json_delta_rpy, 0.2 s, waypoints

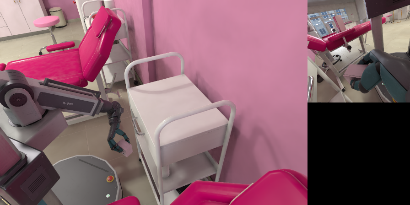R 227 -315 607, -20 -80 -56, -97 24 2, 40, tips 15 16 122, 20 71 123, 4 71 123, -12 71 119, -28 70 108. Camera -300 -795 1453, 68 36 -63, 42 -90 -7

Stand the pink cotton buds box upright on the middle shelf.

{"arm": {"position": {"x": 0.3, "y": 0.0, "z": -23.5}, "grip": 0.27, "thumb": {"thumb_x": -1.3, "thumb_y": 19.9, "thumb_z": -4.1}, "index": {"index_x": 0.7, "index_y": -9.8, "index_z": -2.2}, "middle": {"middle_x": -0.2, "middle_y": -5.9, "middle_z": -2.1}, "ring": {"ring_x": 0.0, "ring_y": -2.0, "ring_z": 0.0}, "little": {"little_x": 1.0, "little_y": -2.0, "little_z": 0.0}}}
